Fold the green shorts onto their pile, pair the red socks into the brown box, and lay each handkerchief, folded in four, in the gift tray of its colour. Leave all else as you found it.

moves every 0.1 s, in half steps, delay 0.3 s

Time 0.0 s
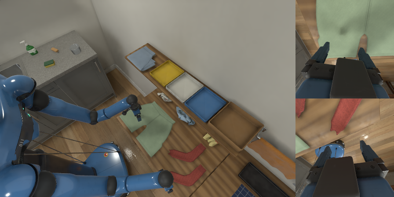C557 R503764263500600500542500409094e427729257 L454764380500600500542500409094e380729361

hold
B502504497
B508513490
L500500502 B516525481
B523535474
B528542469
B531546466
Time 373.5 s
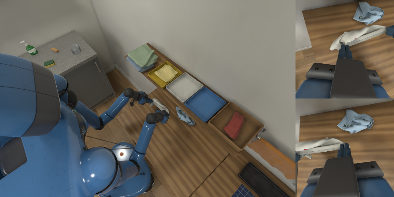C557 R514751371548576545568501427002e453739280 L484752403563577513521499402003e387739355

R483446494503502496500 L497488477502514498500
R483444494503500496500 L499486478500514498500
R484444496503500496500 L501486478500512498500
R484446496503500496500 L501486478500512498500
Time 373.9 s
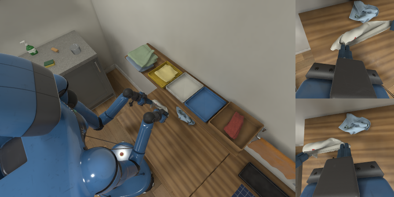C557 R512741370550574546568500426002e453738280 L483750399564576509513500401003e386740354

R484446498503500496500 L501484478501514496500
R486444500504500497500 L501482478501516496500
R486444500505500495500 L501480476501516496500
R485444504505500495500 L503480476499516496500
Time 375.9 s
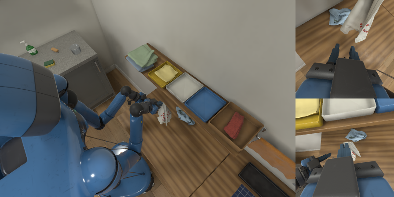C557 R502705371557565551568499426002e456733298 L485739386569571487481500402035e388739355

R500480500 L482514502499502496500
R500480500500500498500 L479516503498502498500
R500482500502500498500 L481514504500502498500
R500484500 L483514504500502498500
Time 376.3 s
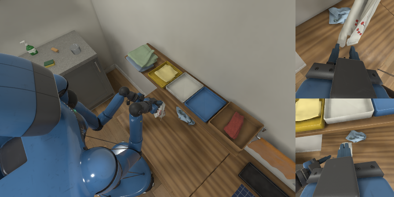C557 R502702370557564552568500426002e456733299 L481742386571569486480501402035e384740353

R500484500 L483512504499502496505
R500486500500500498500 L488508502
R500492500 L492506501
hold
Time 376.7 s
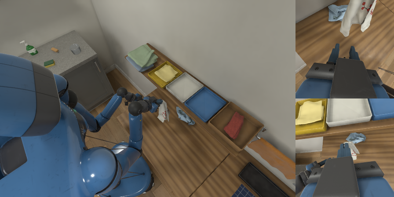C557 R502698370558563553568500426002e457731302 L477745387572568484478500402035e380740350

hold
hold
hold
hold
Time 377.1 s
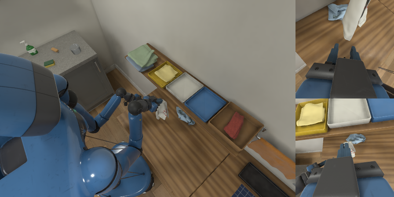C557 R502697371558562553568499426002e457731304 L476746387572567484478500402040e378740349

hold
hold
hold
hold
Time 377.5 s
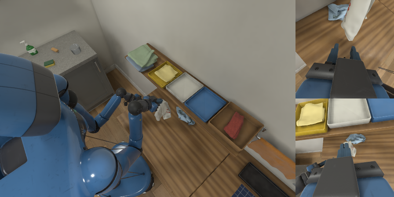C557 R502697371558562553568499426002e457731304 L476746387572567484478500402040e378740349

hold
hold
hold
hold
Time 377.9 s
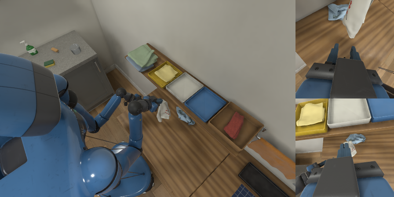C557 R502697371558562553568499426002e457731304 L476746387572567484478500402040e378740349

hold
hold
hold
hold
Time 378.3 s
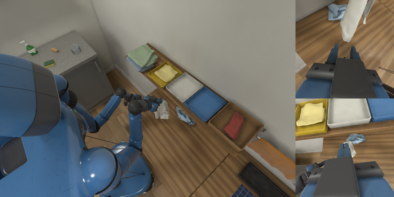C557 R502697371558562553568499426002e457731304 L476746387572567484478500402040e378740349

hold
hold
hold
hold
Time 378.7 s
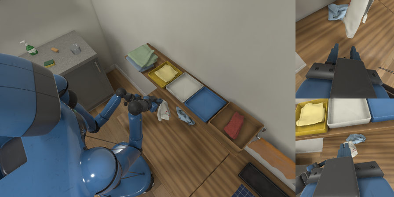C557 R502697371558562553568499426002e457731304 L476746387572567484478500402040e378740349

hold
hold
hold
hold
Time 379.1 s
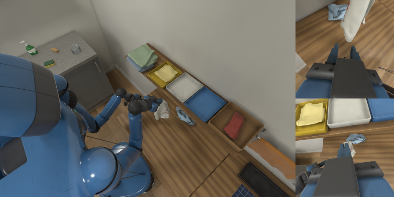C557 R502697371558562553568499426002e457731304 L476746387572567484478500402040e378740349

hold
hold
hold
hold
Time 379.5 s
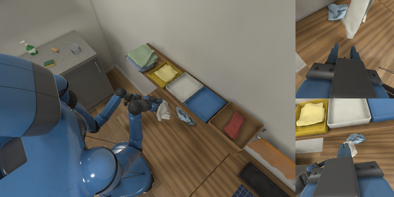C557 R502697371558562553568499426002e457731304 L476746387572567484478500402040e378740349

hold
hold
hold
hold
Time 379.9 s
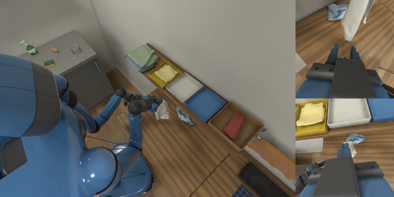C557 R502697371558562553568499426002e457731304 L476746387572567484478500402040e378740349

hold
hold
hold
hold
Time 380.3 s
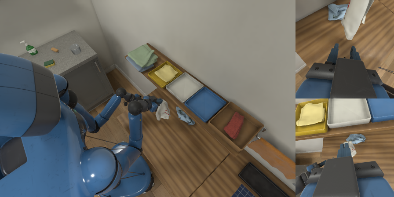C557 R502697371558562553568499426002e457731304 L476746387572567484478500402040e378740349

hold
hold
hold
hold
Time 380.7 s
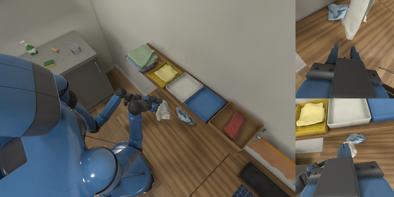C557 R502697371558562553568499426002e457731304 L476746387572567484478500402040e378740349

hold
hold
hold
hold
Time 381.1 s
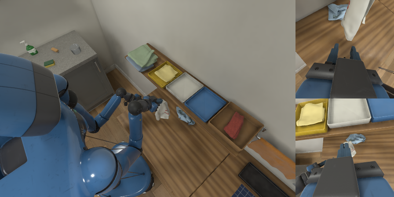C557 R502697371558562553568499426002e457731304 L476746387572567484478500402040e378740349

hold
hold
hold
hold
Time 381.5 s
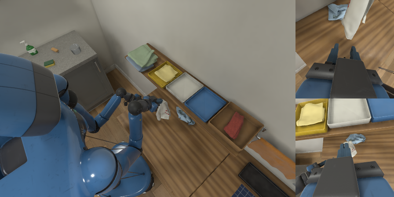C557 R502697371558562553568499426002e457731304 L476746387572567484478500402040e378740349

hold
hold
hold
hold
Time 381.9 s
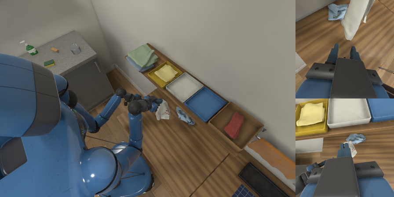C557 R502697371558562553568499426002e457731304 L476746387572567484478500402040e378740349

hold
hold
hold
hold
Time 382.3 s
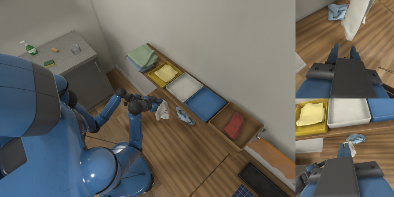C557 R502697371558562553568499426002e457731304 L476746387572567484478500402040e378740349

hold
hold
hold
hold
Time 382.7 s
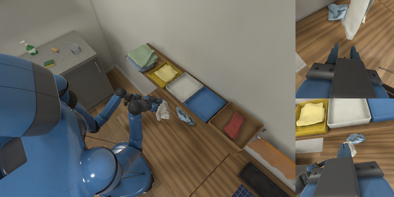C557 R502697371558562553568499426002e457731304 L476746387572567484478500402040e378740349

hold
hold
hold
hold
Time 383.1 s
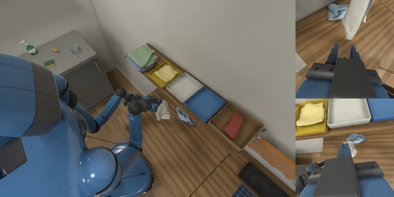C557 R502697371558562553568499426002e457731304 L476746387572567484478500402040e378740349

hold
hold
hold
hold
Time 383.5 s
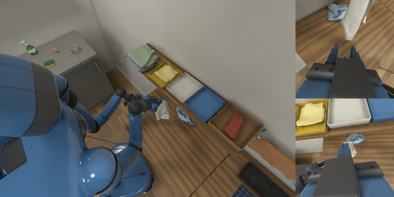C557 R502697371558562553568499426002e457731304 L476746387572567484478500402040e378740349

hold
L501498494501498496500
L502498486499498490500
L503496474496496483500
L508496467495494477500
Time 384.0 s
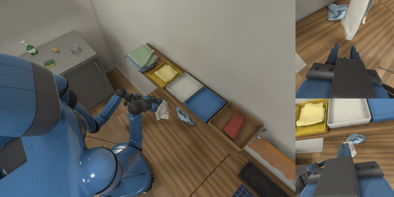C557 R502697371558562553568499426002e457731304 L476746387573567484478500402040e378740349

L513496461495492473500
L517496460496492469500
L523494461494492469500
L527494461494492469500
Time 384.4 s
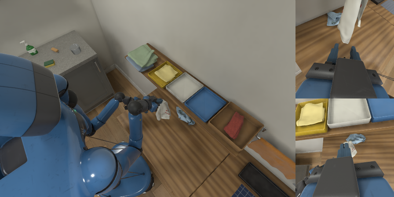C557 R502697371558562553568499426002e457731304 L477745381582556485482501402040e372740344

L533492462496492469500
L535494462498492469500
L535496464498492471500
L533496466497494473500
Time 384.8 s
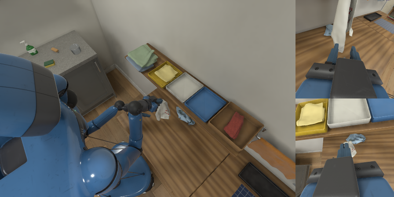C557 R502697371558562553568499426002e457731304 L483744372593535489488500401040e361738339

L528496473499496480500
L518496482498496486500
L509498491
hold
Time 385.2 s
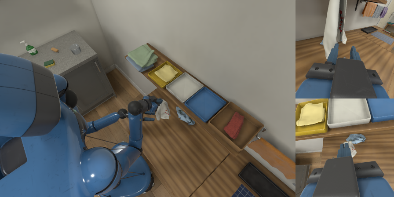C557 R502697371558562553568499426002e457731304 L490743365599515494494501400040e357737341

hold
hold
L502500498500498500500
L506504499500494500496
L512508498502488500500
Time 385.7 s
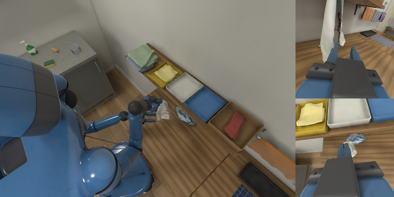C557 R502697371558562553568499426002e457731304 L492743363599510495495500400040e357737343

L515506496500484498500
L513502496500486498506
L512500498500488498500
L512502500500490500500
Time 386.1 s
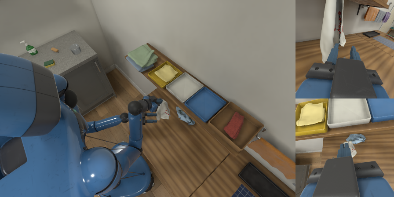C557 R502697371558562553568499426002e457731304 L494744363599510502502501400040e357737344

L510502497500490500496
L516504498500490498500
L524502501500492498500
L528500504500494498506
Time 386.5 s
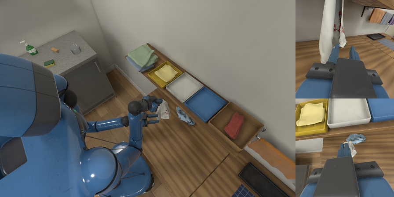C557 R502697371558562553568499426002e457731304 L497744363599509510510501401036e359738347

L528500506500494498500
L526502505500494498500
L522500505
L515500506500498500500
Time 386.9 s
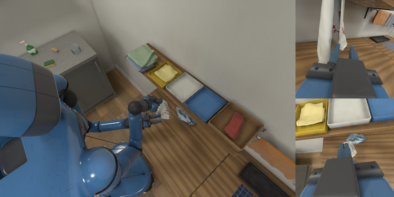C557 R502697371558562553568499426002e457731304 L502745363598507516516501401032e364739349

L511500506500498500500
hold
hold
hold
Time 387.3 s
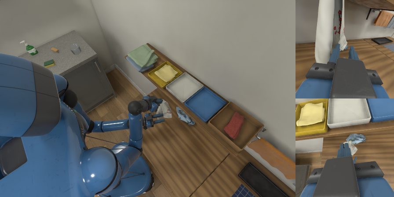C557 R502697371558562553568499426002e457731304 L507745364598507519519501402032e369739349

L500498500
hold
hold
hold
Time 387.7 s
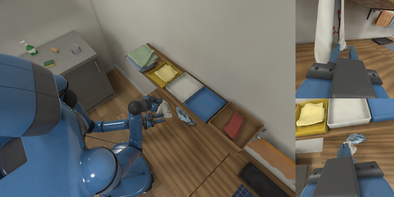C557 R502697371558562553568499426002e457731304 L507745364598507519519501402032e370740349

hold
hold
hold
hold
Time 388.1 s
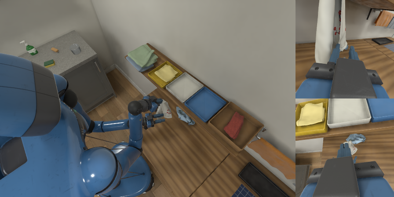C557 R502697371558562553568499426002e457731304 L507745364598507519519501402032e370740349

hold
hold
hold
hold
hold
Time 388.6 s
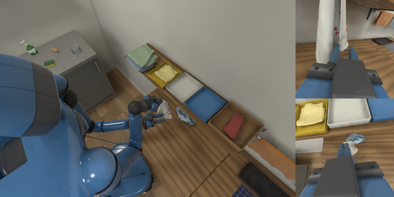C557 R502697371558562553568499426002e457731304 L507745364598507519519501402032e370740349

hold
L500502502500500500505
L501504504500500500509
L505504507
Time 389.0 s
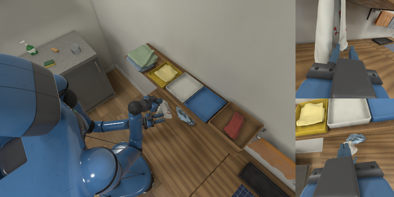C557 R502697371558562553568499426002e457731304 L507745364598507519519501402032e370740349

L507502507
L509502505
L509502505
L510502503
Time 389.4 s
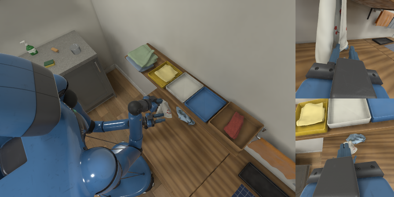C557 R502697371558562553568499426002e457731304 L508746365598507519519501402038e370740349

L510500501
L512500502
L512500500
L510500499
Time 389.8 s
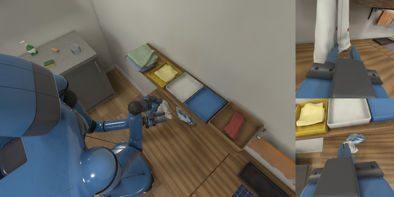C557 R502697371558562553568499426002e457731304 L510746366598507519519501402041e372740349

L506500499
L504500499
hold
hold
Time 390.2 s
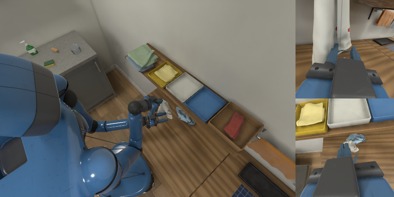C557 R502697371558562553568499426002e457731304 L513746366598507519519501402041e375740349

hold
hold
hold
hold
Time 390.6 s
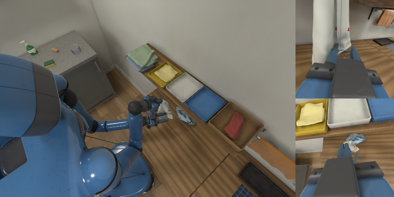C557 R502697371558562553568499426002e457731304 L513746366598507519519501402041e376740349

hold
hold
hold
R500494500
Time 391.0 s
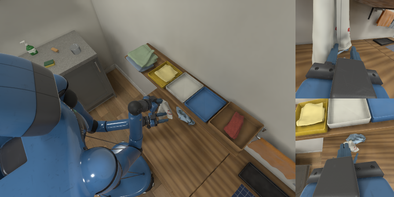C557 R502697371558562553568499426002e457731304 L513746366598507519519501402041e376740349

R500488500 L498500500500502502500
R500482500 L498500500499504504500
R498478500 L496500497497504506497
R498480500 L495498495497506508500
R500480500 L493498495499508508507
